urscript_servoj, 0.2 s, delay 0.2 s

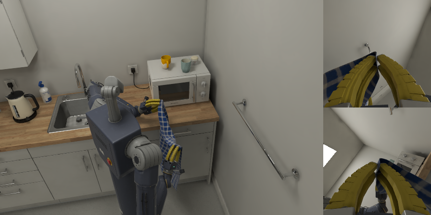R joints -20 16 -32 118 3 51 -127, 354 -79 1008, 66 27 70, 67 21 -71, 0. L joints 51 72 -93 126 50 61 -134, 472 227 1120, 56 -69 46, -48 19 86, 1. Camera -364 -940 2176, 46 64 -61, 79 -61 -5
servoj([-0.3539, 0.2796, -0.5669, 2.0620, 0.0523, 0.8875, -2.2212]) # right
rq_move(254) # right
servoj([0.8908, 1.2519, -1.6196, 2.1938, 0.8794, 1.0667, -2.3333]) # left
rq_move(253) # left

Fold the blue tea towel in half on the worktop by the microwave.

servoj([-0.2598, 0.4392, -0.6721, 2.1869, 0.3192, 0.7315, -1.9252]) # right
servoj([0.9946, 1.2881, -1.6138, 2.1722, 0.7560, 0.9989, -2.1388]) # left
rq_move(254) # left
